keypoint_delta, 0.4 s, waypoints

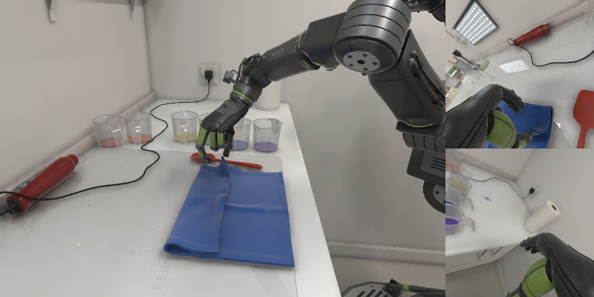R 380 147 951, 0 100 0, -61 0 79, 96, tips 15 -12 123, 21 106 124, 4 106 125, -13 107 122, -28 104 102. L -15 309 679, -2 100 -2, 84 3 54, 40, tips 15 -20 125, 24 -74 126, 6 -74 126, -10 -40 66, -21 -39 60. Camera 1281, 0 40 92, 100 0 0

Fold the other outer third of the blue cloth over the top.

R501499498500501501500501501 L543475437511499492490501517t500501500i500500500m500500500r500500499l500500500
